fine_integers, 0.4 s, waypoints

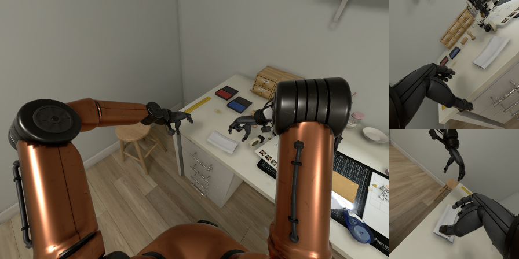R 493 -192 150, -20 21 -96, 66 75 2, 32, tips 12 8 105, 13 70 105, 5 36 62, -8 33 56. L 580 35 117, 9 -19 -98, -69 69 -20, 75, tips 13 4 104, 18 -83 105, 3 -83 105, -10 -84 102. Camera 60 -2 670, 67 -1 -74, -2 -100 0
49338,-19161,14997,-10157,-26853,-1779,3215,1226,849,10452,1271,7035,10525,548,3613,6225,-845,3346,5555,58027,3454,11675,-11792,28825,-3376,7521,1285,444,10428,1812,-8335,10536,326,-8340,10542,-1048,-8350,10214

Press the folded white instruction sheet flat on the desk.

done
